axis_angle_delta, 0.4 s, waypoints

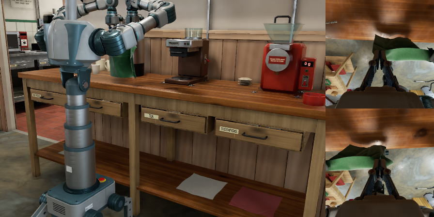R 435 -42 1180, 1 0 -100, -1 -100 0, 2. L 436 115 1181, 0 0 -100, 0 -100 0, 2. Base. Camera -1061 -1145 1226, 83 49 -25, 51 -86 1

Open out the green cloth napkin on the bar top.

right gripper: 0.0
left gripper: 0.1
base: 0.0 0.0 0.0
